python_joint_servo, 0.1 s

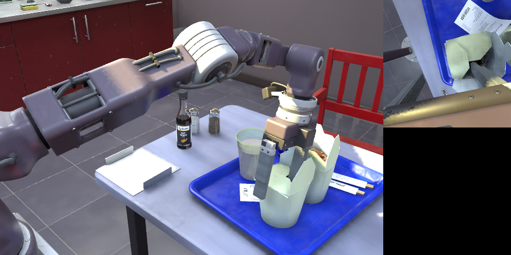R joints 16 74 34 41 -33 82 -79, 625 -107 132, -19 1 -98, 98 -8 -19, 110. Camera 50 -418 597, 64 61 -46, 69 -72 -1
arm.servo_j([0.281, 1.292, 0.592, 0.722, -0.568, 1.432, -1.382])
arm.gripper.move(0.110)

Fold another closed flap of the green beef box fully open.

arm.servo_j([0.283, 1.291, 0.587, 0.738, -0.568, 1.417, -1.377])
